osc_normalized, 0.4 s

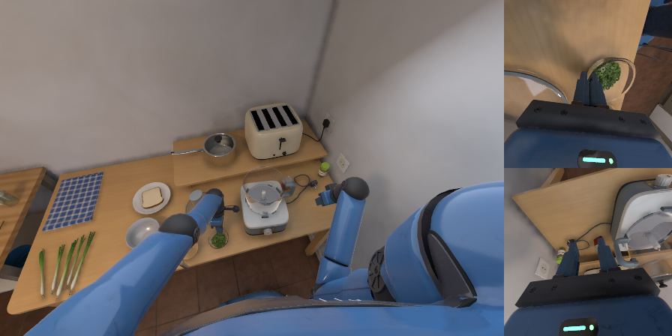R 409 -399 258, 34 0 -94, 1 100 0, 36. L 485 45 38, -24 6 -97, -94 25 25, 6. Base. Camera 102 -19 982, 59 -15 -79, -25 -97 0

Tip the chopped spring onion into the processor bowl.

[0.000, 0.000, 0.000, 0.000, 0.000, 0.000, 0.23, 0.000, 0.000, 0.000, 0.000, 0.000, 0.000, 0.89, 0.000, 0.000, 0.000]
